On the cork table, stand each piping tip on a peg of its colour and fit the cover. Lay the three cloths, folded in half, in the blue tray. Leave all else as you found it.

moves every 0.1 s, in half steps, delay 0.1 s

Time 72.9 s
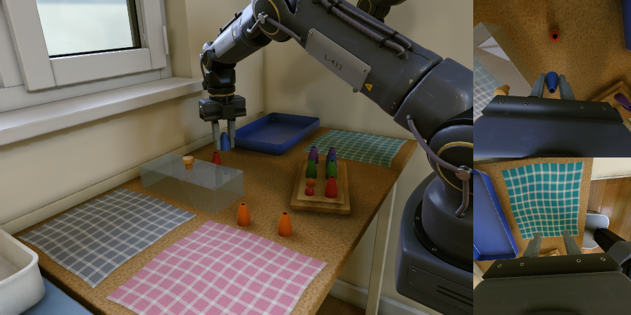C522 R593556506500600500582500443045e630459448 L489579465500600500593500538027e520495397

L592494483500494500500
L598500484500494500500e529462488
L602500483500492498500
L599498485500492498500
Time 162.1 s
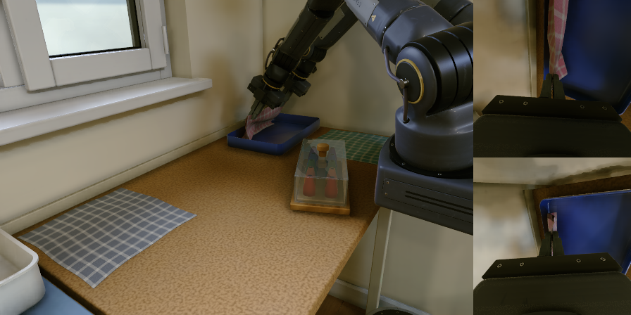C522 R537579571456584532568554451003e604475512 L509579530456584531568554451002e557481454

R520516482 L520518484500500498500
R520518484 L520518484
R519518486 L520518484
R517520485498500498500 L520520484498500500500
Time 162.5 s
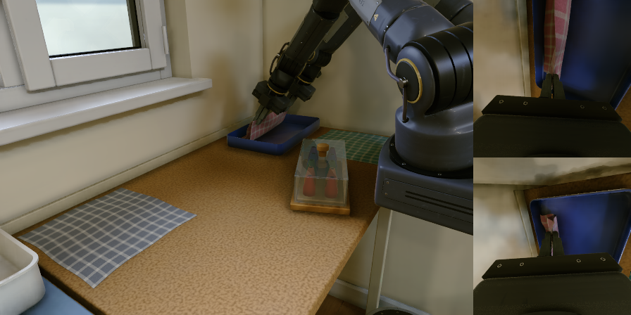C522 R541583568457585531569553451003e605475513 L513583528457585531569553451002e560481454

R518520483 L520518484
R520520484 L518518483
R522520482 L519518486500500498500
R522522484 L519518486
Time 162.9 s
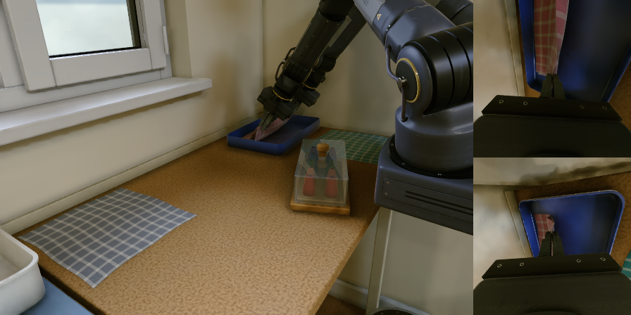C522 R545587565458585531569552450003e606475515 L517587525457585531569553450002e564482455

R520520484498500500500 L520520484
R520520484498500498500 L520520484498500500500
R519516486 L520520484
R517516485 L520518484500500498500
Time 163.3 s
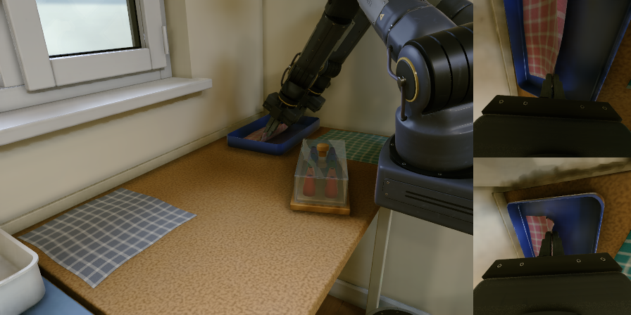C522 R550592563458586530570551450003e608477517 L521592522458586530569552450002e567483457

R519518486498500498500 L520518484500500498500
R519516486 L517516485
R515512487 L513514486498500498500
R511508488 L511510488
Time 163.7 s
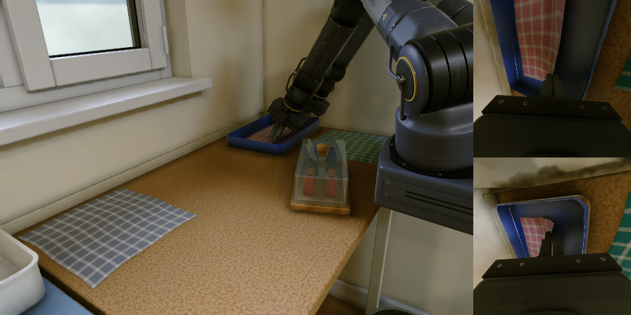C522 R553596560459586529570550450003e609478518 L525596520459586530570551450002e571484458

R506502493 L508504491
R503500495 L506502493
hold
hold
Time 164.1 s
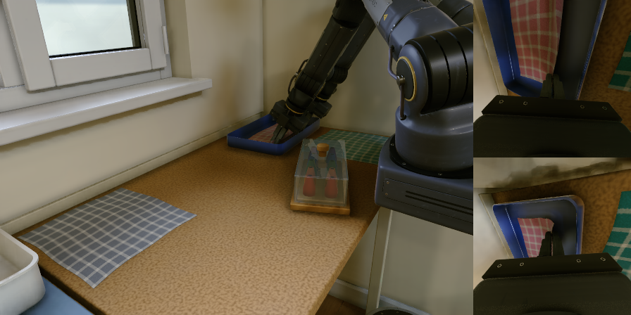C522 R554597559459586529570550450003e610478519 L526597518459587529571550450002e572484458

L498498498
hold
hold
hold
R500498498500500500514 L500498498500500500515
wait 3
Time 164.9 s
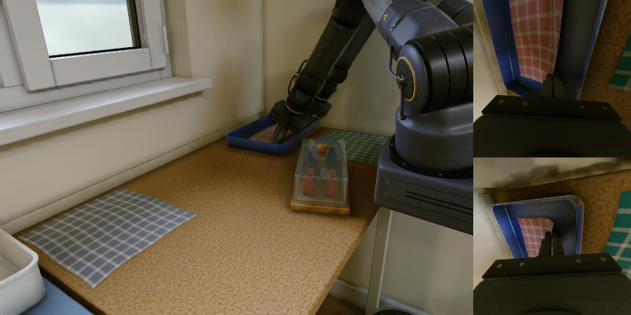C522 R554597559459587529570550450011e610478519 L526597518460587529570550449002e572484458

hold
hold
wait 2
R505492495 L503490495
R510484492 L508482491
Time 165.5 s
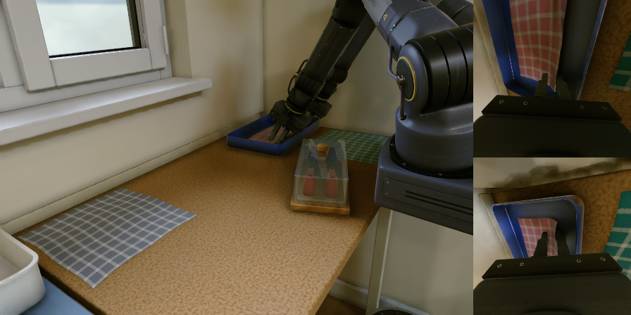C522 R554597559459587529570550450017e610478519 L526597518460587529571550450017e572484458

R513472488 L515470489
R515462487 L517462487
R520454484 L519454486
R523448480 L524450485
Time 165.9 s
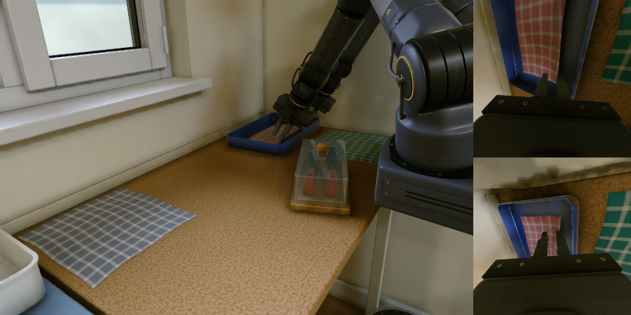C522 R557591557459586529570550450017e613473517 L529590516459587529570550450017e574479455

R527448479 L529450480
R531454478498500498506 L533456479500500500505
R540466478493498492500 L542468476495500493500
R548478476491500486508 L550480476489500485507
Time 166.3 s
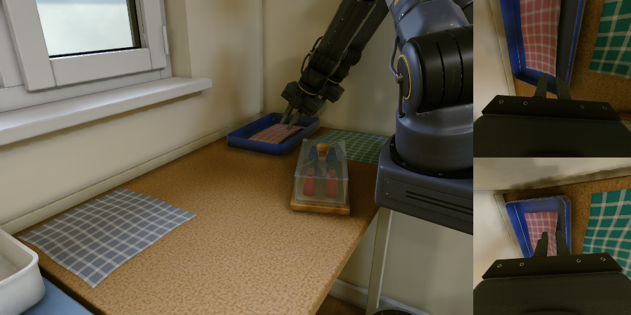C522 R563581553460587528571549449017e619464511 L536581513460587529571550449017e578471449

R555490471487500483500 L557490473485500483500
R556494467488500481505 L561496472488500481506
R560498468488500481500 L565498473488500481500
R562498468486500481506 L565498473486500481505
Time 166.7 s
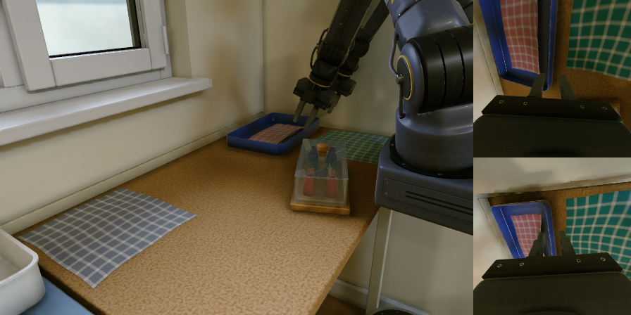C522 R575579548471593521576536446030e621458506 L548579508471593521576536446030e573465445

R564498469486500481500 L565498473486500481500
R564496471488500481505 L565498475486500481505
R562500468488500481500 L561502474488498481500
R562508468487500483505 L559508472487500483506
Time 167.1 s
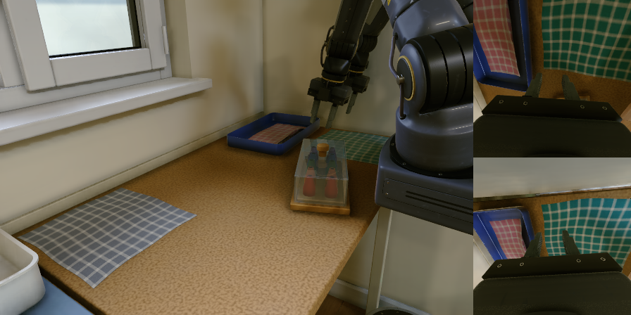C522 R588579542484598512580520443041e622455501 L561579503484598511580519443040e569464443

R559516466487500483500 L558516469489500485500
R557520465489500483500 L555522471489500485500
R546526469491500486500 L547528471491500486500
R538534473490500488500 L536536475493500486500
